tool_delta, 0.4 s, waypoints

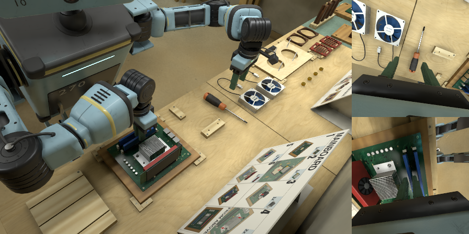R -63 654 494, 0 100 0, -68 0 73, 12. L 274 589 708, 0 100 0, -65 0 -76, 59. Base. Camera 721, 6 75 66, 100 -8 0

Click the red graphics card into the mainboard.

R500500507500500500500 L500500500
